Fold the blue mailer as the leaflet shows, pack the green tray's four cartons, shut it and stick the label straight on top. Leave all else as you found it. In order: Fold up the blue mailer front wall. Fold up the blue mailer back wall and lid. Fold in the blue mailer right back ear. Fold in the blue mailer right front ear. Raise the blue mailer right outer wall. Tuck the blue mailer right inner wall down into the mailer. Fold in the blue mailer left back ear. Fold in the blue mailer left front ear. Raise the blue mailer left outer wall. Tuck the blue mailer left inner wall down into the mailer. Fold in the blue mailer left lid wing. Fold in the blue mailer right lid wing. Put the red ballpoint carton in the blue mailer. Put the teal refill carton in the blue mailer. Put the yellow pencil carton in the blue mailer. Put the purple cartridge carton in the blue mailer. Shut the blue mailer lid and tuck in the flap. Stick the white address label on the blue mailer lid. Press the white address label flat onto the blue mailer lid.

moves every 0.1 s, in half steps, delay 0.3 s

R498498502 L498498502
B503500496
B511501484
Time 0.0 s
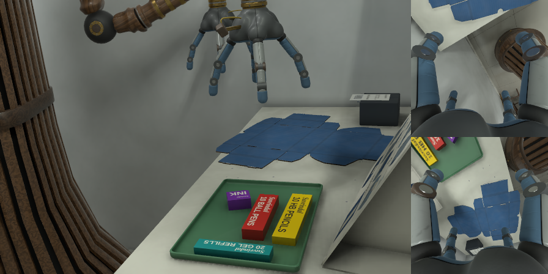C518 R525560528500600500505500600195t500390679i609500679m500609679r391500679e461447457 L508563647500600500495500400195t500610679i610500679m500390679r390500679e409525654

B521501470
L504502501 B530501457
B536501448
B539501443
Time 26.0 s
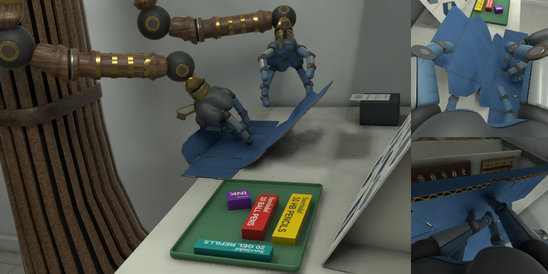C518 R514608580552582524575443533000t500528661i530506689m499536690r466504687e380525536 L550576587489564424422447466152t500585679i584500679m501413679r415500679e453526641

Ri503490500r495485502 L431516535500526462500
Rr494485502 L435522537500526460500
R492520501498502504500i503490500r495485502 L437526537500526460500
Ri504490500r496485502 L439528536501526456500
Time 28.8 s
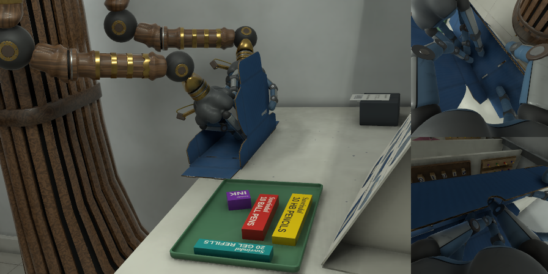C518 R514608579553582524575442533000t500528661i529505689m499536690r466503687e380525536 L522596604488570429407517533149t500587679i585500679m500418679r419499679e427525649

R481476492499504506500 Lt500497500r482504501
R474444479497496506500i509496501r494487502 Lr478504501
R472420465497480506500i499503500r500499501 Lt500497500m500501500r475504500
R469412457495470509500i495505499r507510500 Lr472504499
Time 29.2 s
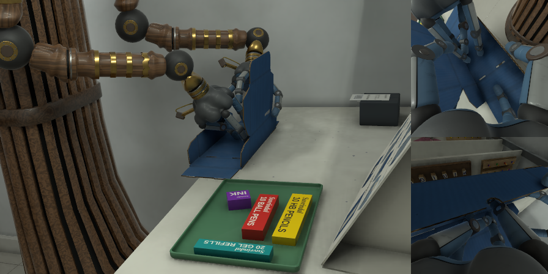C518 R513607579552582523575443533000t500528661i532503690m499536690r464501689e379524536 L523597604478570432407506536151t500586679i585500679m500416679r428498678e437526647

R471412455495466509500i493505499r510512499 Lm501500500r470504499
R482424466476468497500r508510499 Lr467505498
R500442480452470479500 Lr465505497
R511454491441474470500 Lr463505496
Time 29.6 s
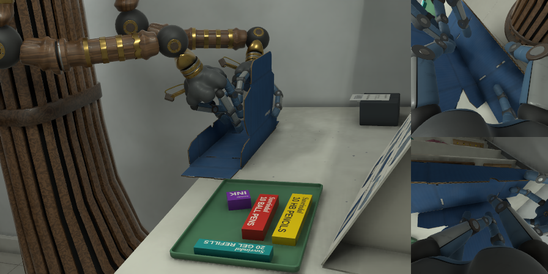C518 R506590572544585527571448547000t500528661i535503690m499536690r462496691e373523535 L523597603478571433407506537151t500586679i585500679m499415679r428498678e437526647

R521460490442476468500 Lt500497501r460505496
R531472487459484476500 Lm502501500r458505495
R542488482 Lr457506494
R550500477 Lt500497500r456506493
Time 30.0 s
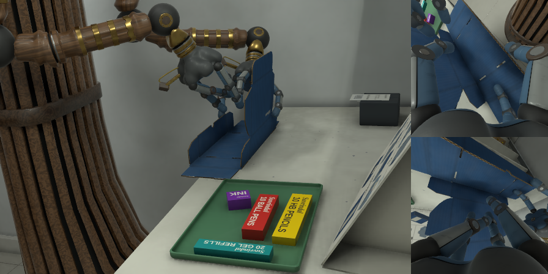C518 R507578567553584509551460576000t500528661i532505690m499536690r467503690e370523533 L523597603478571433407506537151t500585679i585500679m499415679r427499679e437526646

R552504477 Lm503501500r455506492
R550502479r499500500 Lr454506491
R546500479 Lt500498500r453506491
R500496484502496504500r497501500 Lm504504501r452505490
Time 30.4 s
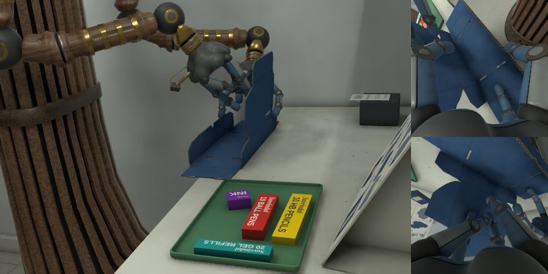C518 R517576562559581501544466583000t500528661i532505690m499536690r468503690e375524532 L523597603478571433407506537151t500585679i585500679m499414679r426499679e437526646

R437488490509492511500r494501501 Lm505507501r451505489
R405486496512492515500r494500501 Lt500499500m505508501r449504489
R405488498509492513500r498500501 Lm505508501r448505488
R429492497507494511500 L486518497492502505500m505508501r447505488
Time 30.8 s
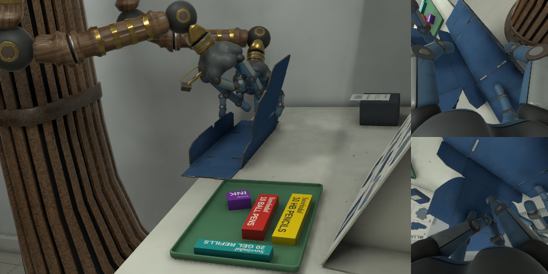C518 R523576559558582502544466583000t500528661i532505690m499536690r472504689e381525532 L523597603477571433407505537155t500585679i585500679m498410678r426501679e437526646

R458494500505496508500r501500500 L488520497t500500499m505508501r447506487
R480498500503498506500 Lm505507500r446506486
Lr446506486
Lt500499500r446506485
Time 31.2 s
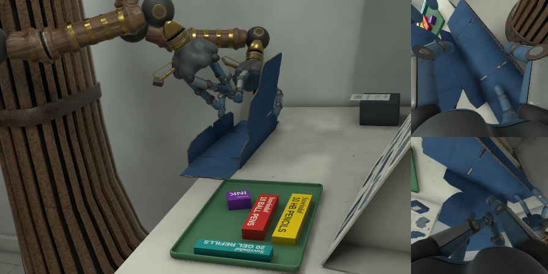C518 R504573558550586512542464583000t500528661i532505690m499536690r466504690e367522532 L523597603478570432407506536152t500585679i585500679m499413679r425499678e437526646

Lt500499501r445505485
hold
Lt500499501m503502500
hold
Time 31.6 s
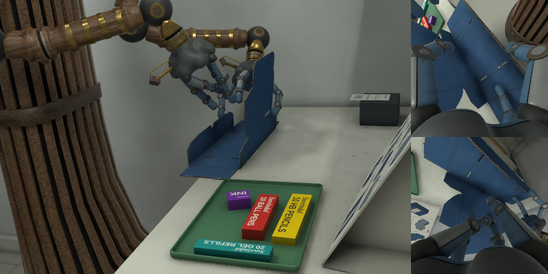C518 R501573558548587513542464583000t500528661i532505690m499536690r468504690e366522532 L523597602477570432407506537150t500586678i585500679m501417679r424500678e437526646

R502500502
Lm502501500
R500500502
hold
Lm502501500
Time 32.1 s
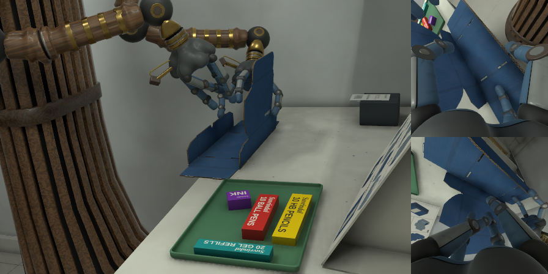C518 R501573558547587513543464583000t500528661i532505690m499536690r468504690e366522532 L523596602477570432407506537150t500587679i585500679m501417679r423500677e437526646

R499506490500494500500
R497524454498480500500 Lm501500500r446506485
R494540420496466500500 Lm501500501r446506486
R492548406494460499500
R494548406494460499500
R494548408494462501500 Lm500501500
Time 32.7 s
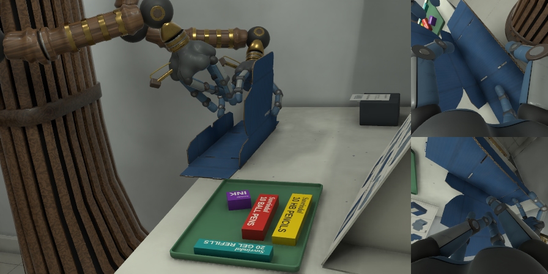C518 R501575554546587515537465586000t500528661i532505690m499536690r468504690e366522531 L523596602477570432407506537151t500587679i585500679m501416679r423500677e437526646

R501550415494464501500 Lt500498500
R519562436494472501500
R536566464496482500500
R541556508
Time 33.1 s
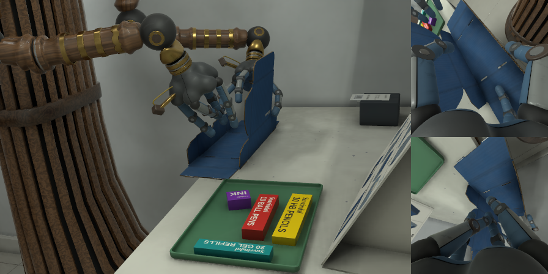C518 R500585537542588524513468594000t500528661i532505690m499536690r468504690e368522527 L523596602477570432407506537153t500587679i585500679m501415679r423500677e437526646

R526540540500502502500 Lm500501500r446506486
R485518550503512510500
R451500551510522515500
R444494560512532517500
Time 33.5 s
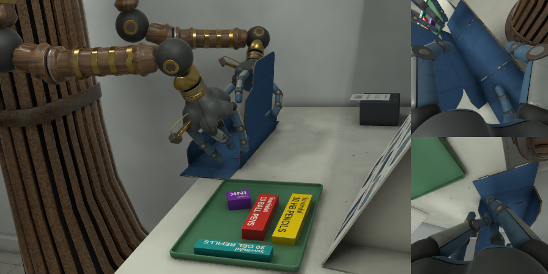C518 R506599526537588530495470595000t500528661i532505690m499536690r468504690e379525526 L523596602477570432407506537152t500587679i585500679m501415679r423500677e437526646

R457496573511534513500r502501500
R478500581506530503500r503501499 Lt500498500
R501502582500522496500
R524504576493510487500r502501499
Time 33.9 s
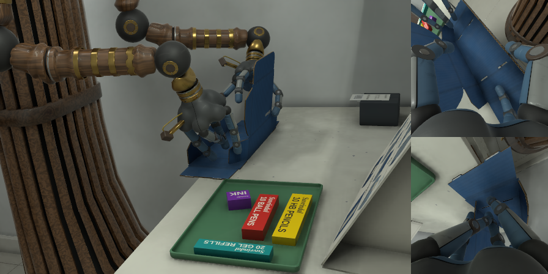C518 R500601536533590530509466594000t500528661i532505690m499536690r466503690e373524527 L523596602477570432408506538152t500587679i585500679m500415679r423500677e437526646

R543504562492502483500r502502499
R550504539495500488500i501500500r501502500
R548502521r501502500
R537498510500500498500
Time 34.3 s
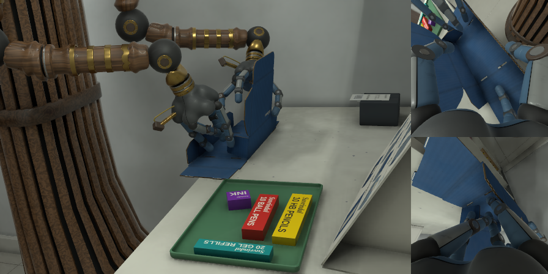C518 R498602554539589524527464589000t500528661i531505690m499536690r469503689e369522528 L523596602477570432408506538152t500586679i585500679m500415679r423500677e437526646

R512494503r498501501 Lt500497501
R471476493 Lm500502499r446505486
R440454486502500504500r497500501
R444428486503502510500r497500500
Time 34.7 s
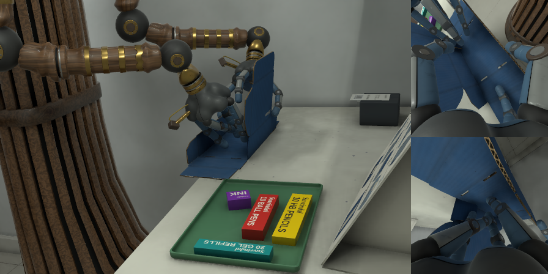C518 R508602560544587521526465590000t500528661i532505690m499536690r471504689e376524529 L523596602477570432408506538153t500587679i585500679m500414679r423500677e437526646

R456420482506508517500r499499500
R445444470507522527500e482494516 Lt500498500
R427476459505534534500 Lm501502501
R419500458504538536500 Lm501502501
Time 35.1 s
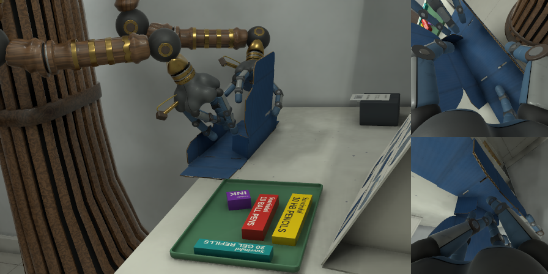C518 R499592557541588522527465589000t500528661i532505690m499536690r468504690e368522529 L523596602477570433408506538152t500586679i585500679m500414678r422500677e437526646

R430522461503534532500 Lt500499500
R459552472502520520500
R492568481
R522560480498494502500 Lt500499499
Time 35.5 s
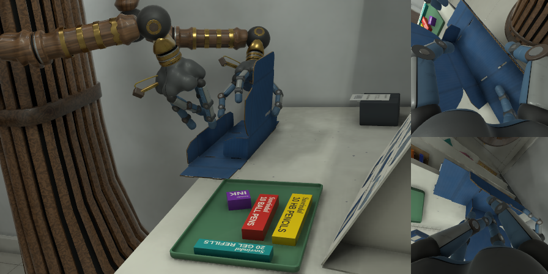C518 R484585550526595519553469579000t500528661i532505690m499536690r468504690e362520532 L523596602477570433408506538151t500586679i585500679m500414678r422500677e437526646

R546538477498484498500
R565516487497472494500
R577504504499466490500i499500500 Lt500499500m501502501
R575498526503468488500
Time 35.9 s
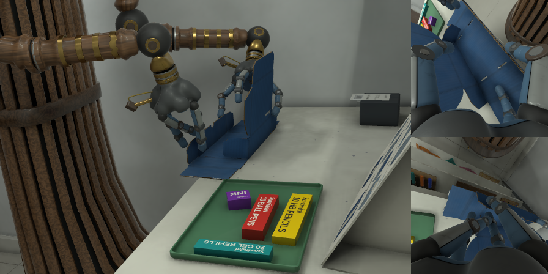C518 R481598544519596518561474575000t500528661i532505690m499536690r468504690e364521532 L523596602477570432408506538152t500586679i585500679m500415679r422500677e437526646

R563498546505476489500i496501499
R543500564509488493500i496502499
R522502572512496499500i496502499 Lm501502500
R499502566511500505500i498502499 Lt500499501
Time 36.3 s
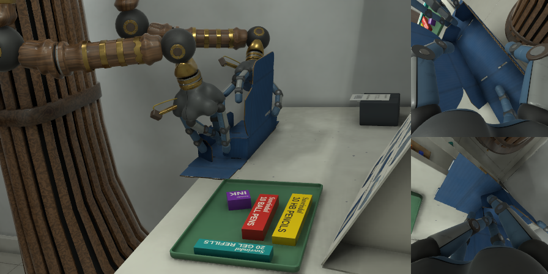C518 R496600545521595523541470586000t500528661i535504690m499536690r468504690e378524530 L523596602477570433407506537151t500586678i585500679m500415679r422500677e437526646

R485504552509500509500i499502499
R484502536507500509500i501502500r500501500
R493496511i502502500
R511480475500500498500i502502500 Lm501501500
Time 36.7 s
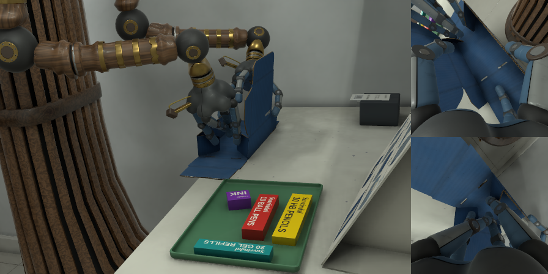C518 R502600559520593531535464586000t500528661i530504689m499536690r468503690e385525530 L523596602477570432407506537152t500587679i585500679m500415679r423500677e437526646

R517458452497500490500i502501501 Lt500496500
R500432462494502484500i503500501
R472426481494508483500i502499501
R438452482494522483500
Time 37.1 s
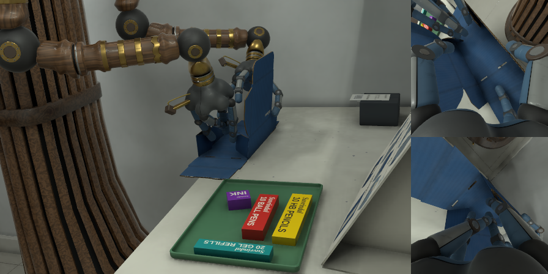C518 R501599561517593533537463585000t500528661i529507688m499536690r469504690e386526530 L523596602477570432408506538153t500588679i585500679m500415679r423500677e437526646

R415484477498536484500i501499500
R405504474501544486500i500499500
R405514474501546488500
R405518474503546488500 Lr447505486
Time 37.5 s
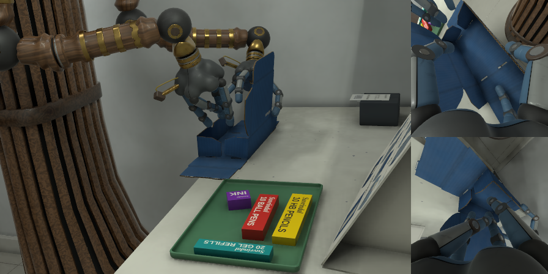C518 R498586554528591529537462585000t500528661i532506689m499536690r468504690e371523530 L523596602477570433407506538152t500586679i585500679m500415679r423500677e437526646

R411518477503544488500
R424514480501538488500e408432562
R438512484501530490500e434442559 Lm501502499
R459508490499520494500 Lr447505486
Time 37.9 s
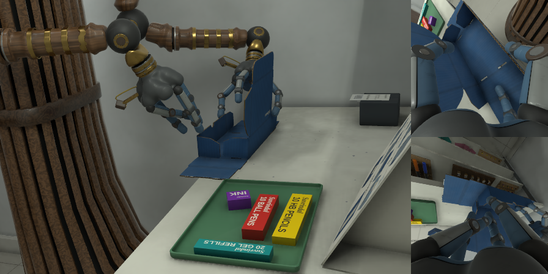C518 R476587547546587516560456567000t500528661i532505689m499536690r468504690e341511536 L523596602477570432408506538151t500586679i585500679m500415679r422500677e437526646

R477506494500512498500
hold
R498502500 Lm501502501
Lr447506486
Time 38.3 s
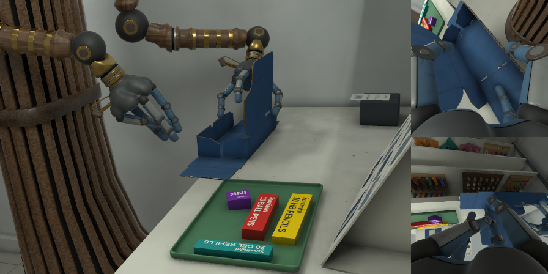C518 R463589543554584506570451551000t500528661i532505689m499536690r468504690e326499547 L522596602477570432408506538151t500586679i585500679m500415678r422499677e437526646

hold
hold
hold
R504500500
R504502500
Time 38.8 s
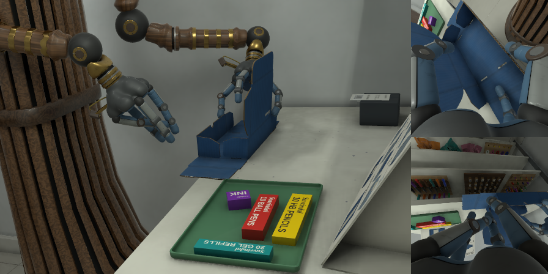C518 R461590543554584505572451549000t500528661i532505689m499536690r468504690e325497549 L522596602477570432408506538151t500586679i585500679m500415679r422499677e437526646

hold
Lt500499501
hold
Lt500499500r447506486
Re497500486
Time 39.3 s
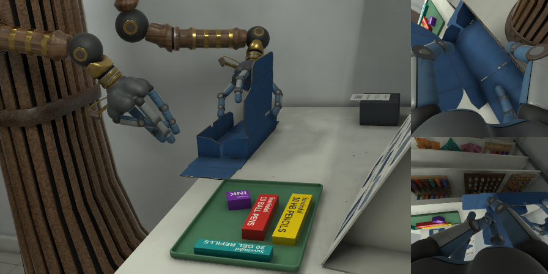C518 R462590542554584505572451550000t500528661i532505689m499536690r468504690e326498549 L522596602477570432408506538152t500586679i585500679m500415679r422500677e437526646

Re495502468 Lr447507486
Re495504456
Re495506454
Re497504454
Re499504454
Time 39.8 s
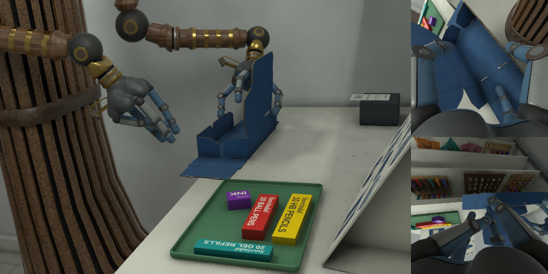C518 R462590543554584505572451549000t500528661i532505689m499536690r468504690e325498545 L523596602477570432408506538152t500586679i585500679m500415679r422500677e437526646

Re499504454
Re501504454 Lm502501501
Re503504453
Re503504453
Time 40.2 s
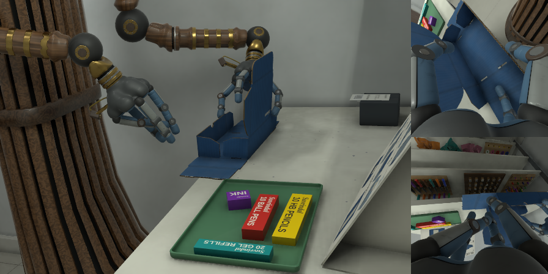C518 R462590543554584505572451549000t500528661i532505689m499536690r468504690e325499535 L523596602477570432408506538152t500587679i585500679m500415679r422500677e437526646

R502514504504508496500e501500474 Lm501502500
R501546510515528486500e496498521
R500574516524544479500e497498565
R500580518528546477500e504502580
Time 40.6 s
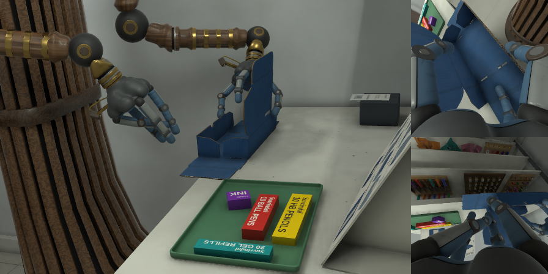C518 R462590543555583505572450549000t500528661i532505689m499536690r468504690e326500525 L523596602477570432408506538152t500587679i585500679m501415679r422500677e437526646

R502574518526542479500e515504583 Lt500498500m500501500
R502574516522538482500e525508588
R511580513517530486500e544520578
R525588509511518491500e562534556
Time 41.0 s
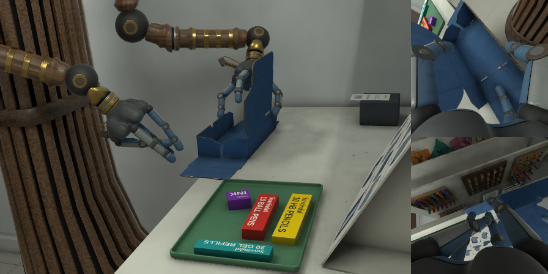C518 R462605545567574500573434517000t500528661i532505689m499536690r468504690e326500535 L523596602477570432408506538152t500587679i585500679m501415679r422500677e437526646

R540568498
R549536489500498498500
R538500478486480497500 Lt500498500m500502499
R519472472467460493500e489506431
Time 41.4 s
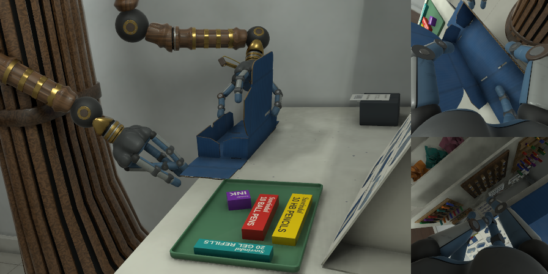C518 R466622547573568494568427496000t500528661i532505689m499536690r468504690e335505551 L523596602477570432408506538152t500586679i585500679m500415679r422500677e437526646

R509458471461450490500e476496420
R507454475463452488500e476494408
R510454481465454488500e482494399
R513452487465454490500e489492399 Lm502502501r447506486
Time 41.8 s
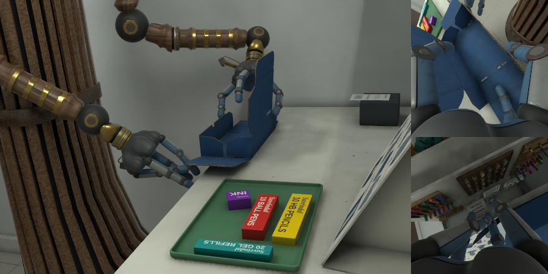C518 R472621542576564499563425521000t500527661i532505689m499534690r468504690e340509544 L523596602478570432407506537152t500586679i585500679m499414678r422500677e437526646

R517446492467454491500e495488398 Lr447505486
R520442498465454494500e501486397 Lt500499500
R523434508462454500500m500497500e510488402 Lm502503501
R528428521461458508500e523492411 Lm502503501
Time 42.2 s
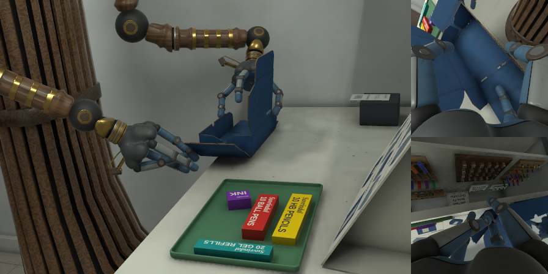C518 R475610539580559510543432560000t500527661i532505689m499534690r468504690e336507522 L523596602477570432407506537152t500586679i585500679m499414678r422500677e437526646

R532434533464468520500m499495499
R530444537465478528500m500496499
R532452535471490533500m500496499
R533460527480506536500m500494499
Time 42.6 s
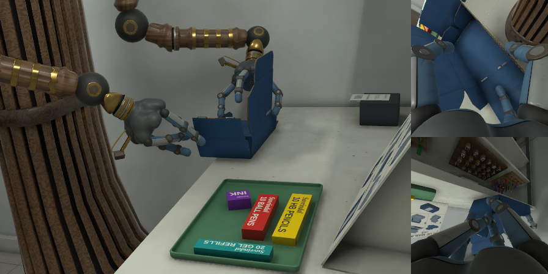C518 R479596542573566518520454586000t500527661i532505689m499536691r468504690e338505501 L523596602477570432407506537152t500586679i585500679m500415679r421500677e437526646

R537464522484516538500
R538466522484518540500m500493498
R543470526484516542500m500495499 Lt500499501
R547480529488512541500m499494498
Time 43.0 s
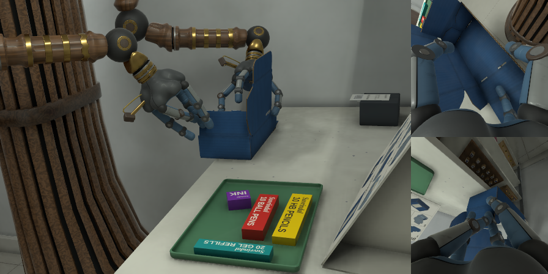C518 R485587547554584507524476594000t500527661i532505689m499535690r468504690e351512499 L523596602477571433407506537151t500586679i585500679m501415679r421501677e437526646

R552492535492510541500 Lt500498501m500501500r448504487
R551504541495506533500m499494498 Lt500498500
R545516548498504522500
R535530545501504514500m500494499 Lr448504487
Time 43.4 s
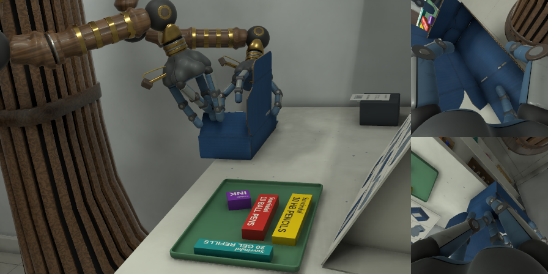C518 R493582552528596495537494593000t500527662i532505689m499532689r468504690e374523514 L523596602477571433408506538151t500587679i585500679m501415679r421501677e437526646

R524538536m500493499
R514548523499502506500m500494499
R509554513495500509500m500497499
R508554501493502513500i501502500m500497499 Lm499500499r449503487
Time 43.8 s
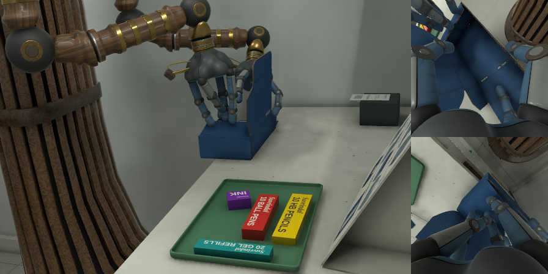C518 R501586561514599494540500592000t500527661i532504689m499534690r468504690e395526526 L523596602477571433408506538151t500586679i585500679m501415679r421501677e437526646

R505550489493502515500i502502501
R500542478494500517500i503501501m500497500
R493534475496500517500
R493522475499502512500i500499500
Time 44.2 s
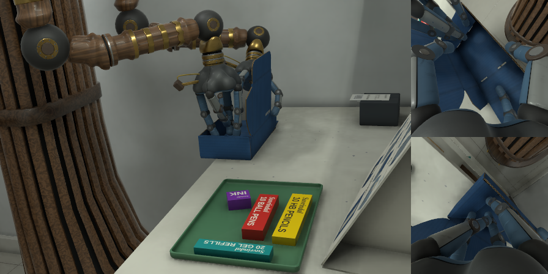C518 R503596564507599491540506591000t500527661i530506689m499535690r468504690e403526530 L523596602477571433408506538151t500586679i585500679m500415679r421500677e437526646

R493514475504500504500m500497499r499497500 Lt500498499
R493508475506500497500m500498500r499496500
R489508473506502497500i501498500m500497499 Lm500500501
R489508473504502500500i501495500r497493501
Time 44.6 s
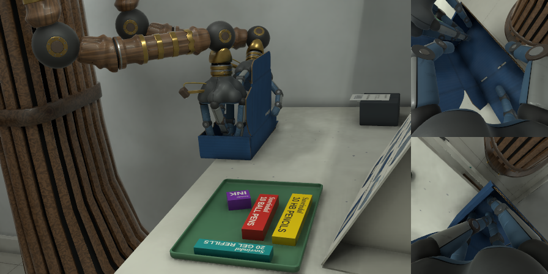C518 R502604558495599489539512591000t500527661i533506690m499537691r470508689e408526533 L523596602477571433408506538151t500586679i585500679m500415678r422500677e437526646

R491510475502500500500i500494500m500496499r496490502
R492510479i498493500m500494499r496487502
Ri497487500r494484502 Lt500499501
R500504498494502503500i497484500r494482502
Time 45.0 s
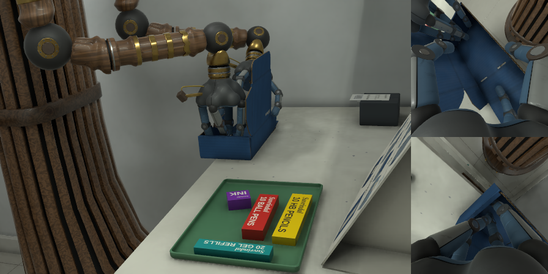C518 R502604555498600494539506592000t500526662i534514689m499540691r471516688e404526530 L523596602477570433408506538151t500586678i585500679m500415679r422500677e437526646

R508494517490502503500i496483500r493480503
R506466519496502500500i496487500r495481502
R501432510505502493500i497489500r495482501 Lt500499500
R491424495509500493500i499496500r498486500
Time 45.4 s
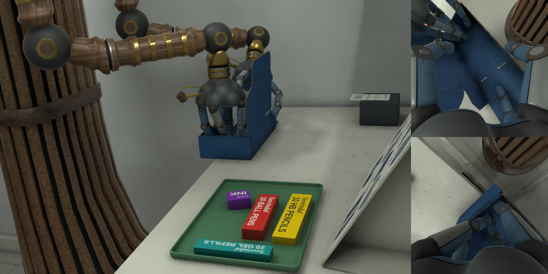C518 R502604556498600494539507592000t500526662i533510689m499539691r470512688e404526530 L523596602477570433408506538151t500586679i585500679m500415679r422500677e437526646

R486436479508500497500i501504500r499491500 Lm501500500
R487460473506502499500i501507500r500492500
R492482479504502502500i502504500r502505500
R495494488i502504500r503511500
